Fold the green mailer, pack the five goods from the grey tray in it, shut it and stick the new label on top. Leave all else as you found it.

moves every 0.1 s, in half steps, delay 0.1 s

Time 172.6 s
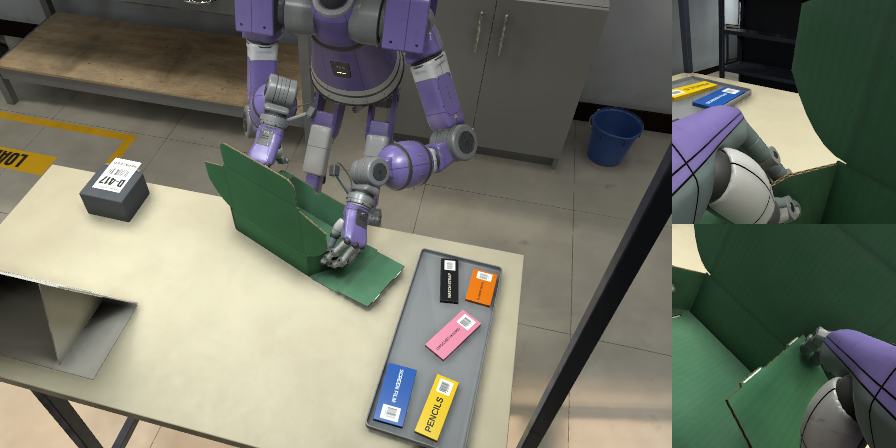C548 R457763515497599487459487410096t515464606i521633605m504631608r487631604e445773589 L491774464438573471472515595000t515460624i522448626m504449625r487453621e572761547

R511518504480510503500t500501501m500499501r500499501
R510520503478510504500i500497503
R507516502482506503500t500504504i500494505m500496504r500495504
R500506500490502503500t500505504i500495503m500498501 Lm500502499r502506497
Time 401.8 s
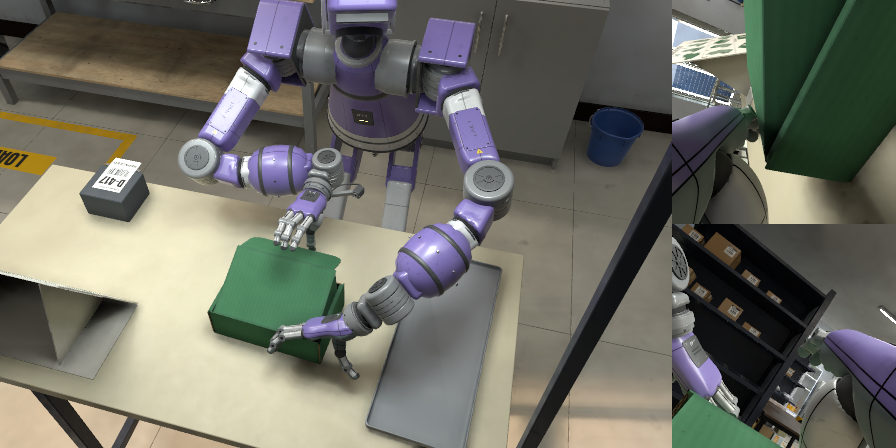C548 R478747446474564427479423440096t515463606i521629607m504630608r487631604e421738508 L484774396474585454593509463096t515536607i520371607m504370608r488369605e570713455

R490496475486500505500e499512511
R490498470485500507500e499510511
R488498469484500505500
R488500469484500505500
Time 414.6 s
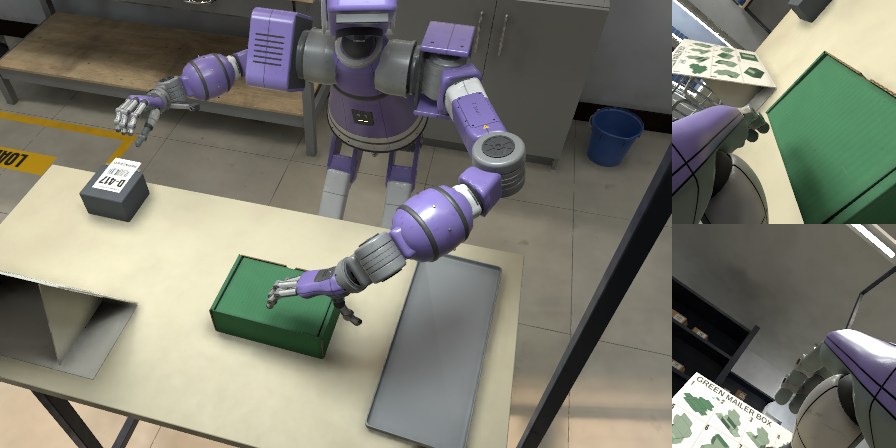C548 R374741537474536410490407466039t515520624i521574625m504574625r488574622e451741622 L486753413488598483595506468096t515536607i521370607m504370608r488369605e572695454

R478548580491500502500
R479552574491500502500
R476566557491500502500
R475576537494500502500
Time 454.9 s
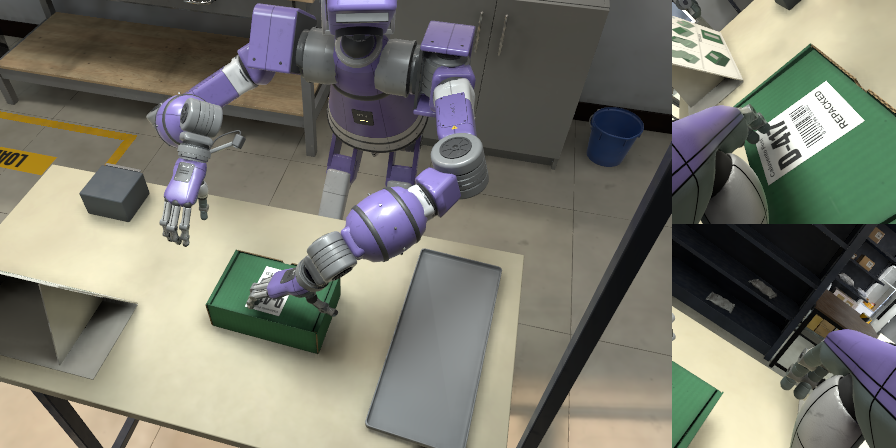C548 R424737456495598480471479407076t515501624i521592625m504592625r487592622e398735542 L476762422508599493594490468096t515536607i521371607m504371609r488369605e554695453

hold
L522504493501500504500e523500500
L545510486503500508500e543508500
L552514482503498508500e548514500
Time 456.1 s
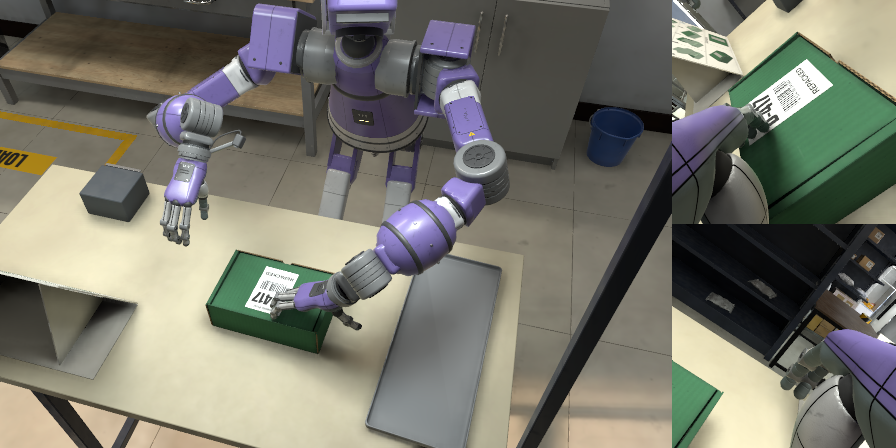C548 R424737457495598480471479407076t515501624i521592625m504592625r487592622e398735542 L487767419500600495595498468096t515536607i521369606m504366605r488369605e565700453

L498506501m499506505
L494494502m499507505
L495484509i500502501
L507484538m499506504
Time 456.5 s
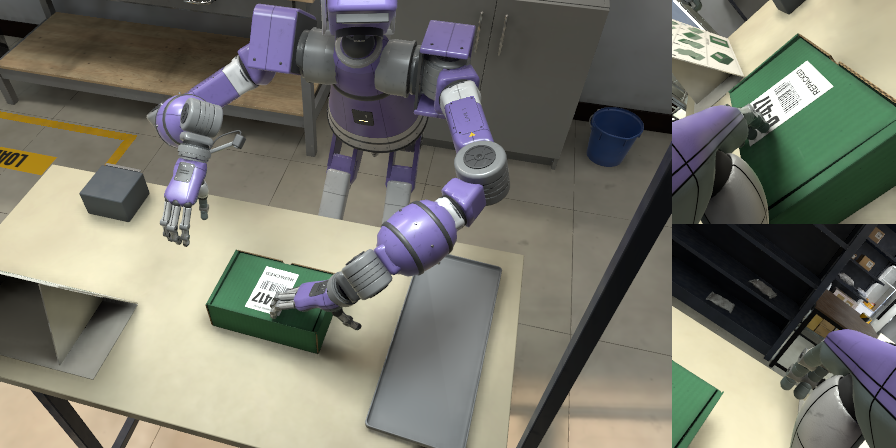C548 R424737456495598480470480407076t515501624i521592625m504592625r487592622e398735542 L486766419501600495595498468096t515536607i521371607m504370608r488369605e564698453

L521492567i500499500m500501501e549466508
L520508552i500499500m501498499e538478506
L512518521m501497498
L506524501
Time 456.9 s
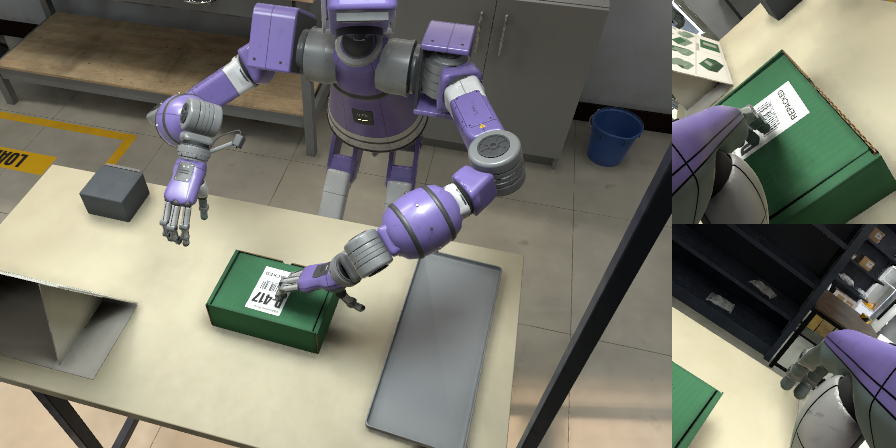C548 R424737457495598480471480407076t515501624i521592625m504592625r487592622e398735542 L489766429502600494595496468096t515536607i521370607m504371610r488369605e572695454

L506520495502500499500
L506520498
L504518499
L500512500
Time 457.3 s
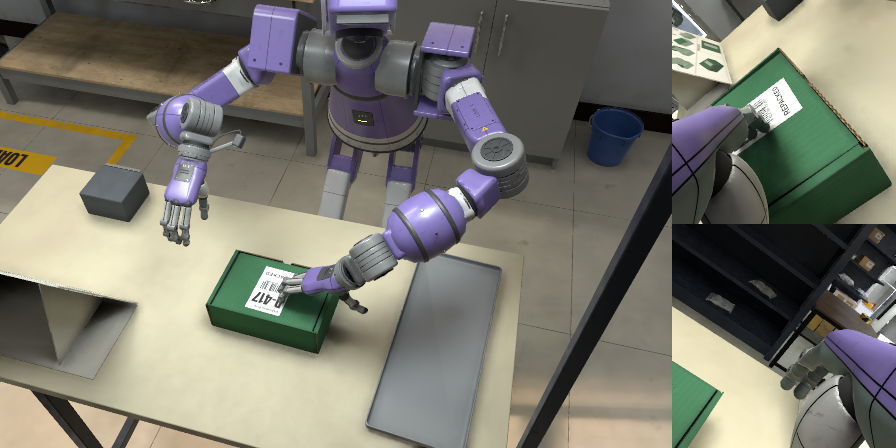C548 R424737457495598480471479407076t515501624i521592625m504592625r487592622e398735542 L490767428500600495595498468096t515536607i521369607m505367606r488369605e573696454

L497504500m499504504
L493492501i500502501m499505504
L493482508i500502501m499505504
L504484538m499504503
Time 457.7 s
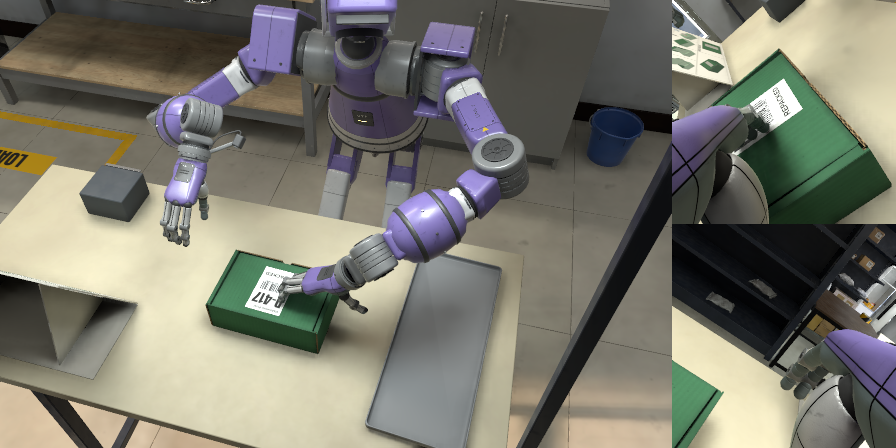C548 R424737456495598480471480407076t515501624i521592625m504592625r487592622e398735542 L490767428500600495595498468096t515536607i521370607m504369608r488369605e573696454

L519492567m501500500e533468510
L520508552i500499500m501498499
L510518520
L507524499m500499499
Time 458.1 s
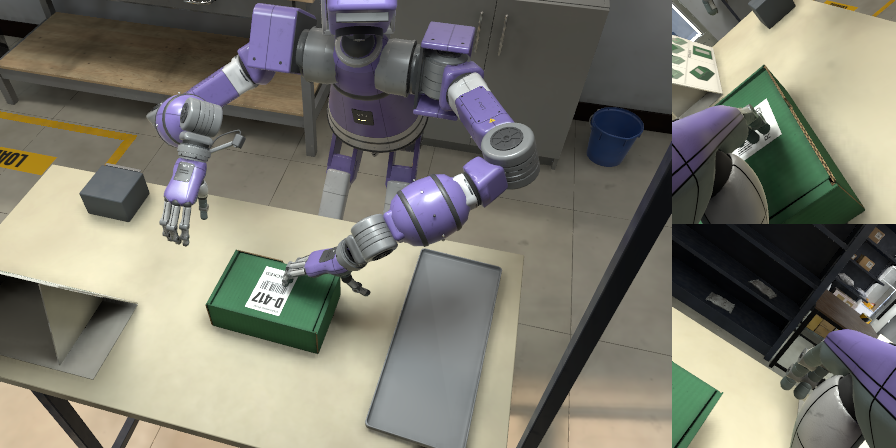C548 R424736457495598480471479407076t515501624i521592625m504592625r487592622e398734542 L492765438502600494595496468096t515536607i521371608m504371610r488369605e577691455

L508518497
L508518497
Li500501500m499503503
L502510499m499505504
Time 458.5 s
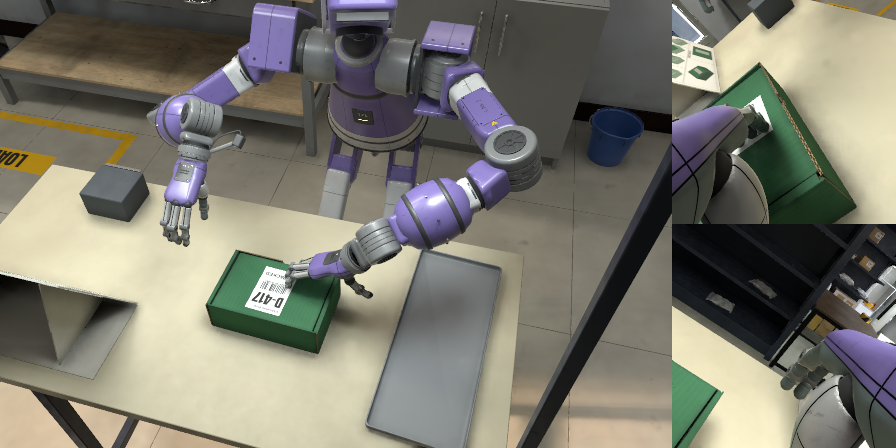C548 R424737457495598480471479407076t515501624i521592625m504592625r487592622e398734542 L493768438500600495595498468096t515536607i521369607m505366606r488369605e579694456

L497504500i500503501m499506504
L494492499m499507505
L493482501
L494484499m499505504
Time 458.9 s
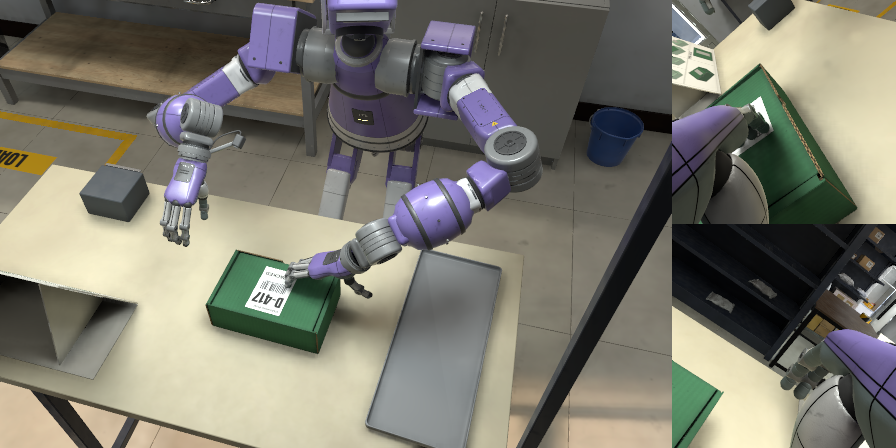C548 R424737456495598480470480407076t515501624i521592625m504592625r487592622e398734542 L493767438501600495595497468096t515536607i521371607m504370609r488369605e578693456

Li500499500m500499500
L499498498m500497498
hold
hold
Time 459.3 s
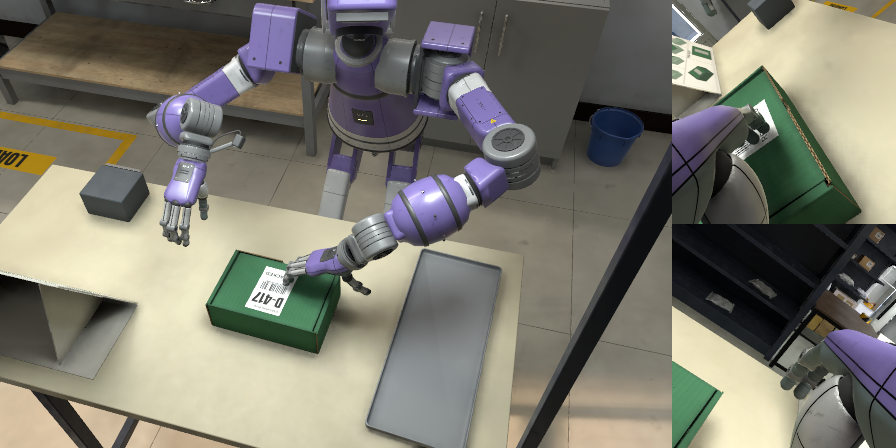C548 R424737456495598480471480407076t515501624i521592625m504592625r487592622e398734542 L492765438503600495595496468096t515536607i521370607m504371609r488369605e577692455

hold
L506484498498500501500
L512468493495500504500
L522450486493500508500e535474513
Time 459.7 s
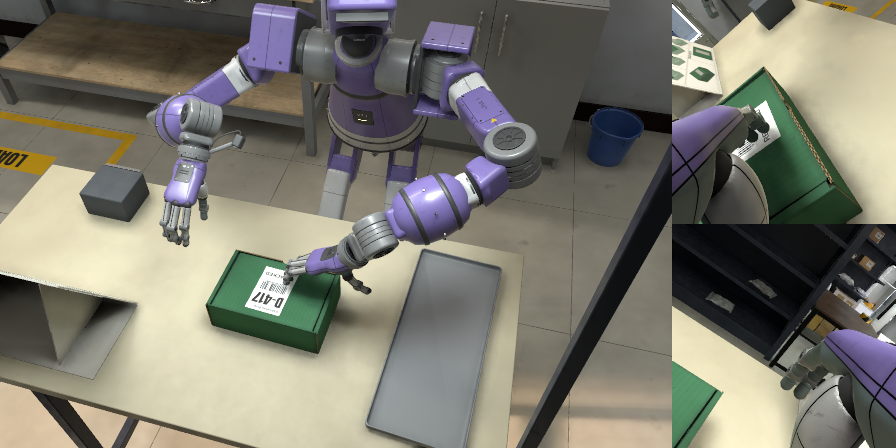C548 R423737456495598480471480407076t515501624i521592625m504592625r487592622e398734542 L493763437502600494595496468096t515536607i521370607m504370609r488369605e578691456

L531442481493500508500
L539442475492500506500
L545448470492500506500
L550454466491500505500
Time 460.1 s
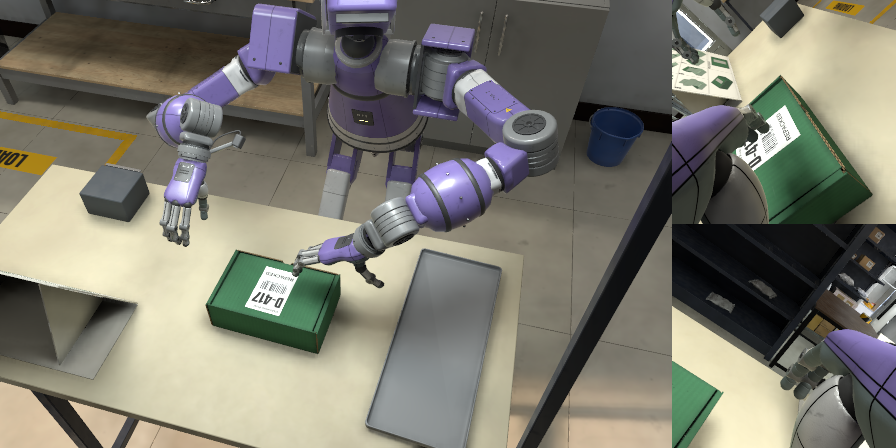C548 R424737456495598480471479407076t515501624i521592625m504592625r487592622e398735542 L500750432496599487595500468096t515536607i521370607m504370609r488369605e588686460

L551458465491500505500
L552458462491500505500e536490520
L550462466491500505500
L538468473492500503500
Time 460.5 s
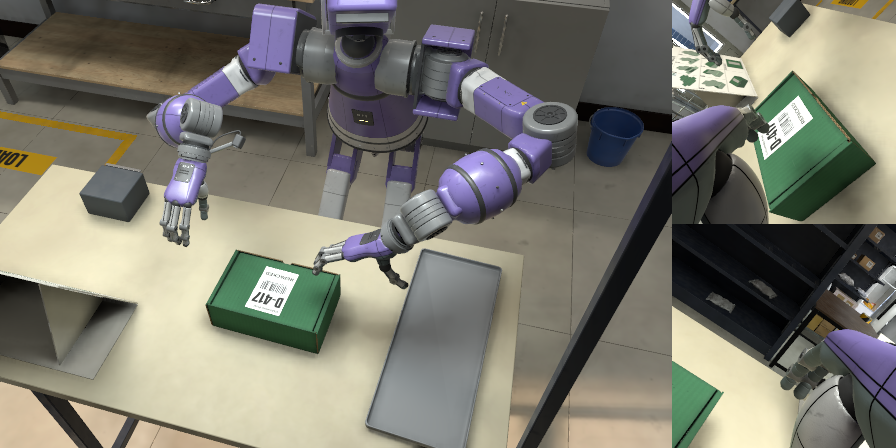C548 R424737456495598480471480407076t515501624i521592625m504592625r487592622e398735542 L509743425493598482595501468096t515536607i521370607m504370609r488369605e595686463

L530476480494500502500
L514488489
hold
hold
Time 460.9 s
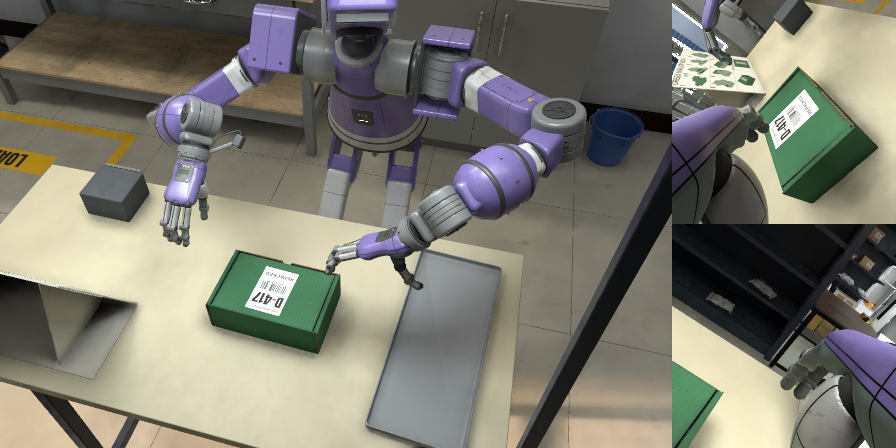C548 R424737456495598480471480407076t515501624i521592625m504592625r487592622e398735542 L515738422491597478595501468096t515536607i521370607m504370609r488369605e599685466

hold
L500500500
hold
hold
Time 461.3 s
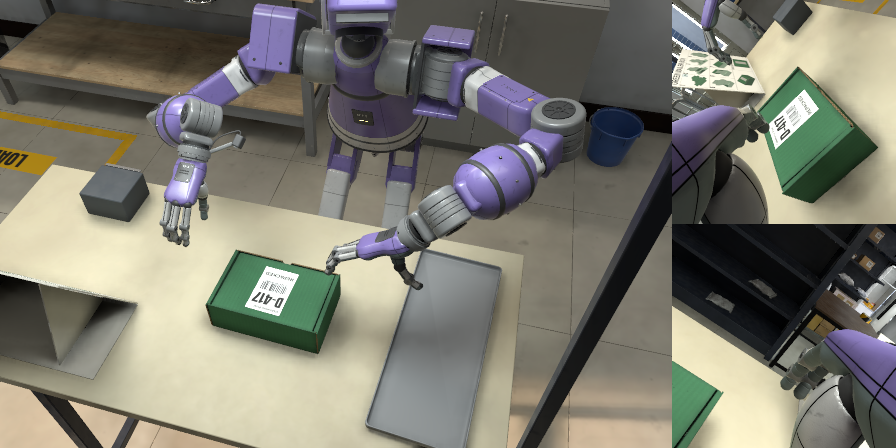C548 R424737456495598480471480407076t515501624i521592625m504592625r487592622e398735542 L515739422492597478595501468096t515536607i521370607m504370609r488369605e599685466

hold
hold
hold
hold
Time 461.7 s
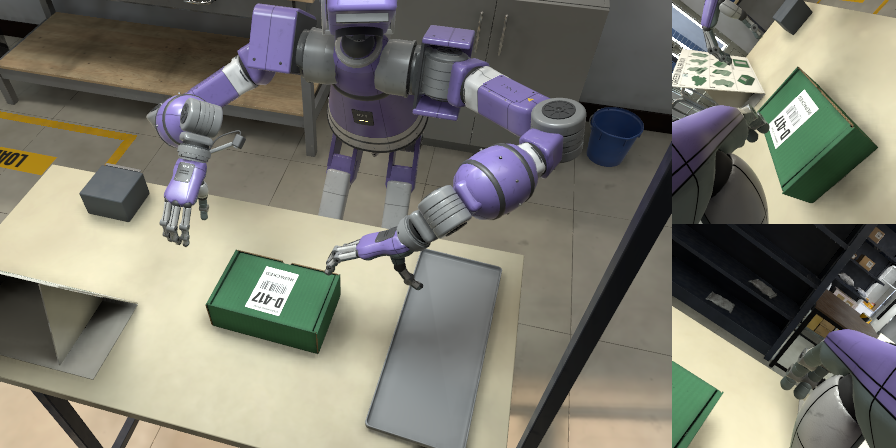C548 R424737456495598480471480407076t515501624i521592625m504592625r487592622e398735542 L515739422492597478595501468096t515536607i521370607m504370609r488369605e599685466

done
